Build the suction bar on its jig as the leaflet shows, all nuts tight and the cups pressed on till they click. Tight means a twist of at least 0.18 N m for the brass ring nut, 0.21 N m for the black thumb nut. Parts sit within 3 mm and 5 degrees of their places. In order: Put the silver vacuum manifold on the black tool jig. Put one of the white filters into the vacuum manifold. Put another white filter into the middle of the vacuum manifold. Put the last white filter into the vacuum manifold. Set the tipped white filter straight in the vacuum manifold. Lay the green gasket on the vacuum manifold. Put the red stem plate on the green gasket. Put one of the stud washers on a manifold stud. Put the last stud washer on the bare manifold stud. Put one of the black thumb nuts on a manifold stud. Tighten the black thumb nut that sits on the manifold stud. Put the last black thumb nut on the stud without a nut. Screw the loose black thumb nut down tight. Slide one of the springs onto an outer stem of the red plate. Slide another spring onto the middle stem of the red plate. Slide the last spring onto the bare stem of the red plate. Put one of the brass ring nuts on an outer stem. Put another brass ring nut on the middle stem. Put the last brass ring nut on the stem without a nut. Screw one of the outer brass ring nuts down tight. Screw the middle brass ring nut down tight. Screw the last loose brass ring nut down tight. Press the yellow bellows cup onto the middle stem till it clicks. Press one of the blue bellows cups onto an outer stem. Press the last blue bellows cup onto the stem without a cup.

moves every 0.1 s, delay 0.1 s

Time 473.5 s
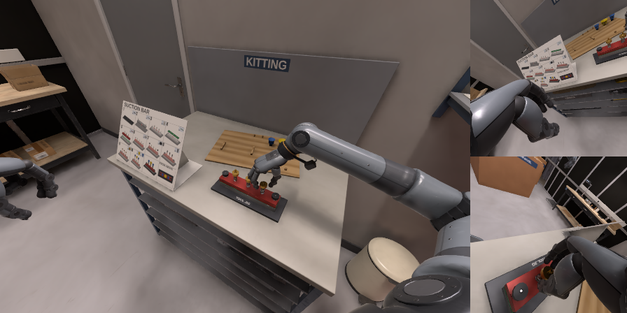C539 R523610355499600500400499499033t517522624i526571625m506572625r487540566e607569293 L396568304500600501500501400032t517478624i526429624m506429624r487460567e385521190 E483538

R500500500500459499500
R500500501500450499500
R500499501500449500500t500503500i500496500m500497500
R500499501499449500500t500505500i499494500m500495500e465496532
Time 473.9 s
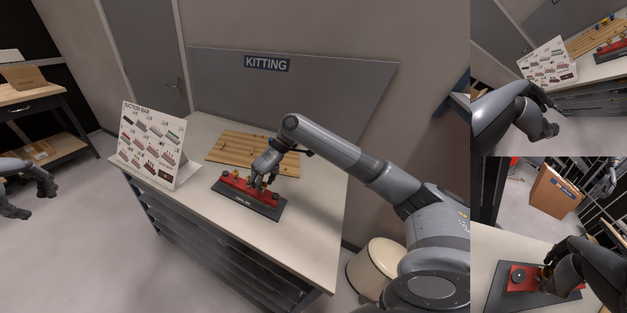C539 R523611355499600501423500436031t517522624i526570625m506571625r487540566e594574305 L396568304500600501500501400032t517478624i526429624m506429624r487460567e385521189 E483538

R500499500499452499500m500495500
R500498500500472499500t500504500i500496500m500495500
R500499500500496499500t499500500i500498500m500499500
R501500499500522499500t500510497i499493498m500496498r500500499
